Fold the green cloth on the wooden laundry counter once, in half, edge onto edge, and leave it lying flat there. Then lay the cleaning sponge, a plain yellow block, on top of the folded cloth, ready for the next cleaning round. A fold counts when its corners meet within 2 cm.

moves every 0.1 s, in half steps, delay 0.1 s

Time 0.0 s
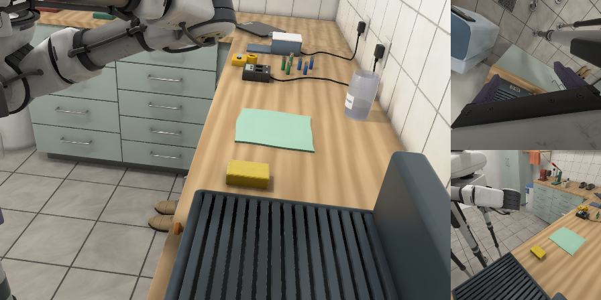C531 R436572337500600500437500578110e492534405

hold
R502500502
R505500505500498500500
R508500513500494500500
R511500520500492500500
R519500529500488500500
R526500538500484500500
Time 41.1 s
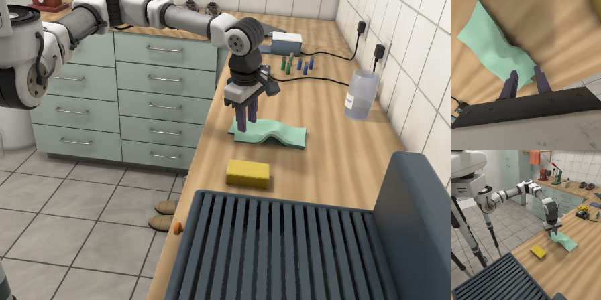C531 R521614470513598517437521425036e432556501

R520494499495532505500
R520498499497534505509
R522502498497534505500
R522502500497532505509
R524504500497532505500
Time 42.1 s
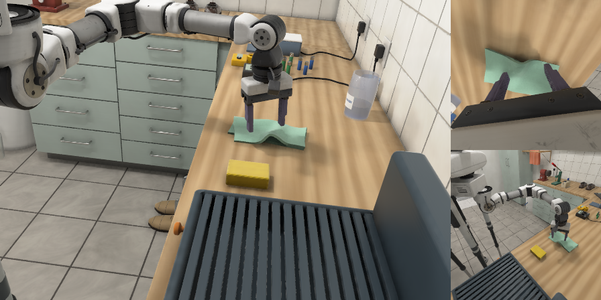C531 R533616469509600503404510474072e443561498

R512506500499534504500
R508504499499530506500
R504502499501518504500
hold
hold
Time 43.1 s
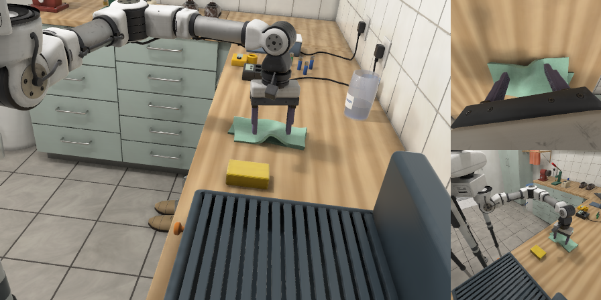C531 R535619469506600500400506498072e446563497

R500526498
R500520498
R500512500
R500508502
R500506500500500500505
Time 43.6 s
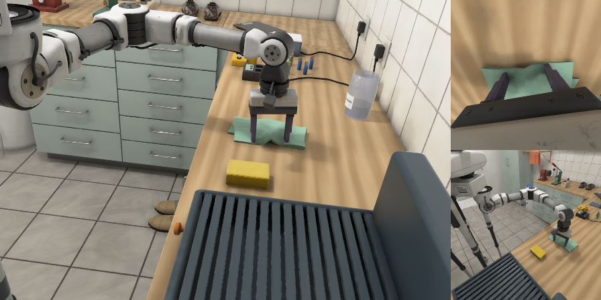C531 R535624469506600500400506498072e446565497

hold
R500506502500500500510
hold
R498506502500500502505
hold
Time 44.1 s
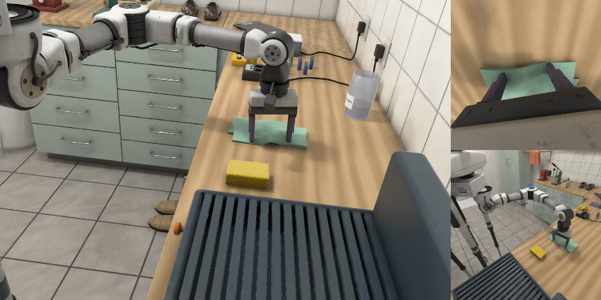C531 R535624469506600500400506498086e446565497

R500506500500500500504
R500504500
R500504500500500500506
hold
hold
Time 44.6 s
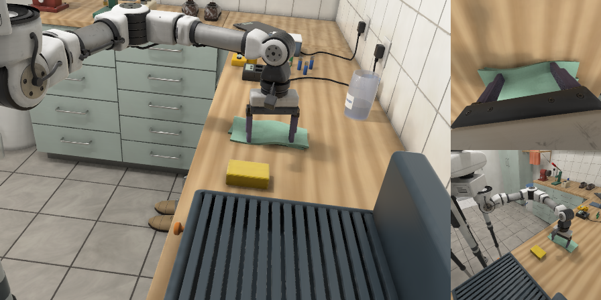C531 R535624469505600501400505498095e446565497

hold
R500500502
R498494502
R497484505500502500500
R493476507500502502490
R486472512498502502479
R479474520498502502460
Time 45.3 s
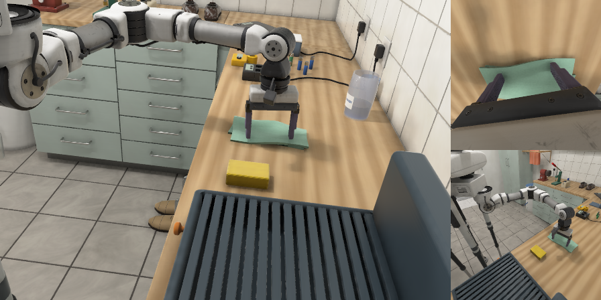C531 R534620470504600501400504499096e445563497

R472480527500502502460
R468488529500502502460
R466496530500502502460
R466504530501504504461
R470514527
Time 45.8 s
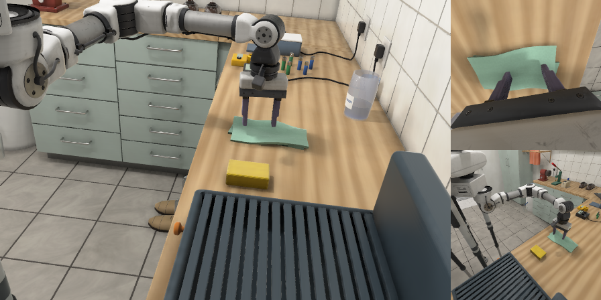C531 R527617477503600500400503501054e438561500

R475524520498502502500e475518508
R482528515498502502500
R487526510500502502500
R495518505
R498514500
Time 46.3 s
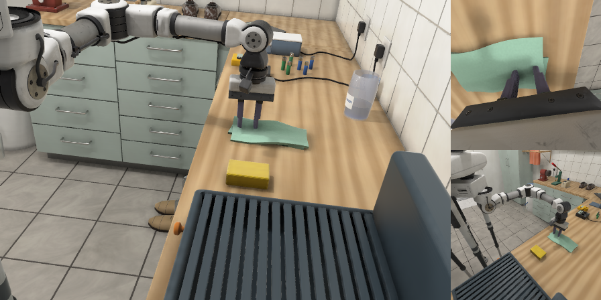C531 R521623482500600500400500503030e432565502

R500508502500502502500
R501504504
R501504508500504500500
R502504512500508500500
R502504514500508500500
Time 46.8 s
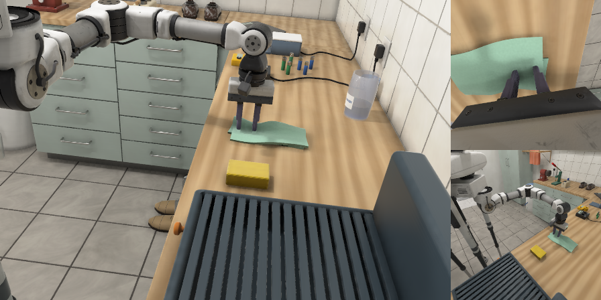C531 R521624483500600500400500506030e433565502

R502504512500508500500
R502504512500508500500
R502502512500508500500
R502504510500506500500
R501504506502504500500
